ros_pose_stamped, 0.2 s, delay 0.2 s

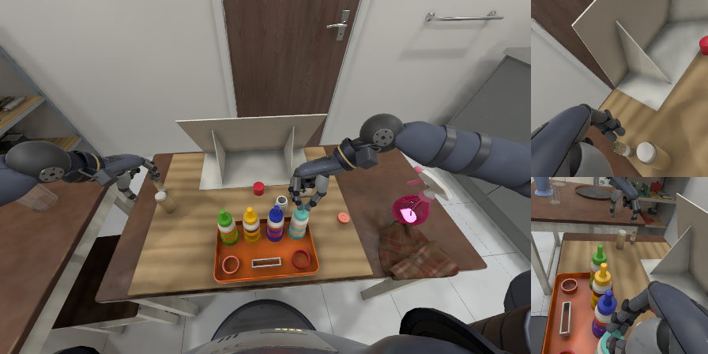R 367 -122 177, -40 16 -90, 51 86 -7, 4, tips 15 36 124, 23 52 125, 7 57 125, -10 43 56, -22 42 51. L 479 301 151, 0 0 -100, -92 39 0, 60, tips 15 -9 125, 24 -84 126, 6 -84 126, -10 -40 66, -21 -39 59. Base. Camera 126 -7 584, 63 -6 -77, -9 -100 0
right_pose: {position: {x: 0.3667, y: -0.1224, z: 0.1773}, orientation: {x: -0.263, y: -0.940, z: -0.026, w: 0.218}}
right_gripper: {position: 0.0036}
right_thumb: {thumb_x: 0.0154, thumb_y: 0.0360, thumb_z: 0.1240}
right_index: {index_x: 0.0234, index_y: 0.0521, index_z: 0.1251}
right_middle: {middle_x: 0.0069, middle_y: 0.0571, middle_z: 0.1255}
right_ring: {ring_x: -0.0099, ring_y: 0.0427, ring_z: 0.0563}
right_little: {little_x: -0.0215, little_y: 0.0417, little_z: 0.0508}
left_pose: {position: {x: 0.4791, y: 0.3009, z: 0.1507}, orientation: {x: 0.553, y: -0.833, z: -0.002, w: 0.000}}
left_gripper: {position: 0.0596}
left_thumb: {thumb_x: 0.0148, thumb_y: -0.0093, thumb_z: 0.1247}
left_index: {index_x: 0.0236, index_y: -0.0839, index_z: 0.1258}
left_middle: {middle_x: 0.0065, middle_y: -0.0838, middle_z: 0.1255}
left_ring: {ring_x: -0.0097, ring_y: -0.0401, ring_z: 0.0658}
left_little: {little_x: -0.0209, little_y: -0.0393, little_z: 0.0592}
base: {forward: 0.0000, left: 0.0000, turn_left: 0.000}

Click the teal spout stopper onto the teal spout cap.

right_pose: {position: {x: 0.3666, y: -0.1224, z: 0.1773}, orientation: {x: -0.263, y: -0.940, z: -0.025, w: 0.218}}
right_gripper: {position: 0.0124}
right_thumb: {thumb_x: 0.0151, thumb_y: 0.0308, thumb_z: 0.1241}
right_index: {index_x: 0.0236, index_y: 0.0569, index_z: 0.1253}
right_middle: {middle_x: 0.0060, middle_y: 0.0622, middle_z: 0.1256}
right_ring: {ring_x: -0.0108, ring_y: 0.0429, ring_z: 0.0566}
right_little: {little_x: -0.0213, little_y: 0.0413, little_z: 0.0511}
left_pose: {position: {x: 0.4791, y: 0.3010, z: 0.1509}, orientation: {x: 0.553, y: -0.833, z: -0.002, w: 0.000}}
left_gripper: {position: 0.0597}
left_thumb: {thumb_x: 0.0149, thumb_y: -0.0090, thumb_z: 0.1247}
left_index: {index_x: 0.0236, index_y: -0.0841, index_z: 0.1258}
left_middle: {middle_x: 0.0065, middle_y: -0.0840, middle_z: 0.1256}
left_little: {little_x: -0.0206, little_y: -0.0393, little_z: 0.0593}
